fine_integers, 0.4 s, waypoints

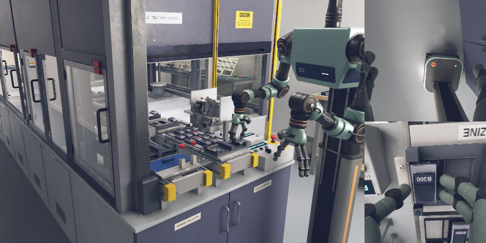R 287 -333 208, 0 0 -100, 96 27 0, 38, tips 0 -28 145, 12 27 146, -12 27 146. L 427 230 310, 13 1 -99, 2 -100 0, 126, tips 0 75 145, 12 -74 147, -12 -74 147. Base. Camera 1206 1063 798, -37 -88 -29, -92 39 0
28703,-33273,20814,18960,25033,-67,3817,0,-2806,14532,1151,2722,14646,-1152,2721,14634,42733,23016,30953,-31301,-242,-2035,12610,0,7515,14544,1152,-7409,14653,-1152,-7409,14653,0,0,0

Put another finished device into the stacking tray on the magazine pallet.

31867,-35389,22745,15958,27039,-49,6958,0,-4344,14533,1152,4257,14647,-1152,4204,14635,42743,22993,30959,-31307,-244,-2038,12610,0,7515,14544,1152,-7410,14652,-1152,-7410,14652,10,1,-2
